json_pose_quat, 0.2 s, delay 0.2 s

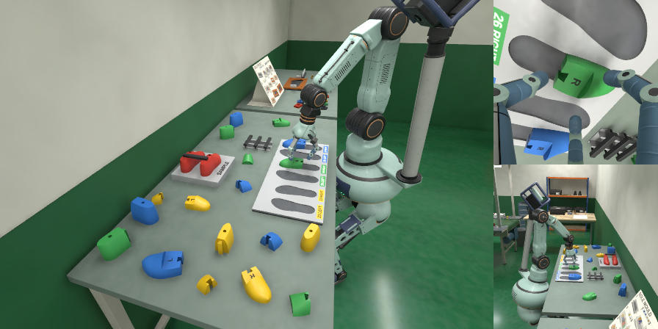R 269 -8 67, 10 -7 -99, 80 -59 12, 74, tips 0 -45 146, 40 22 146, -40 22 146. Base. Camera 755 798 598, -26 -80 -54, -95 31 -1
{"arm": {"position": [0.269, -0.008, 0.067], "rotation": [0.053, 0.891, 0.450, 0.029], "gripper": 0.074, "thumb": [0.000, -0.045, 0.146], "index": [0.040, 0.022, 0.146], "middle": [-0.040, 0.022, 0.146]}, "base": [0.000, 0.000, 0.000]}

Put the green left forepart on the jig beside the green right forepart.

{"arm": {"position": [0.251, -0.081, 0.088], "rotation": [0.031, 0.968, 0.250, 0.012], "gripper": 0.076, "thumb": [0.000, -0.046, 0.146], "index": [0.040, 0.023, 0.146], "middle": [-0.040, 0.023, 0.146]}}
